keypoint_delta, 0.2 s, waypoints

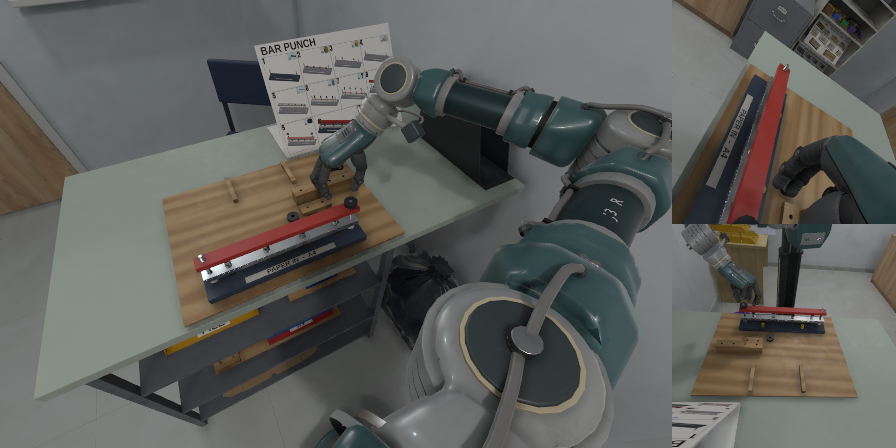R 9 414 451, 0 100 0, -96 0 -27, 43, tips 15 18 124, 24 75 126, 7 77 126, -9 40 62, -22 39 56. Base. Camera 1349, 0 76 65, 100 0 0

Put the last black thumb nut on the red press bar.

R453508511497500493503500509t500500500i500501500m500500500r500500502l500500501 B500500500
